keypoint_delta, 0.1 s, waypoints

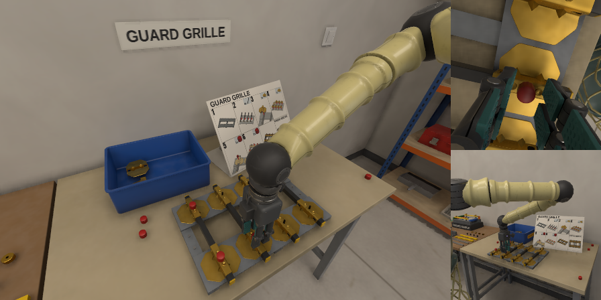R 86 487 310, 0 100 0, 45 0 -89, 32. Base. Camera 555, 1 58 81, 100 -1 0

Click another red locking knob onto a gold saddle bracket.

R490480501500500498500500498 B500500500
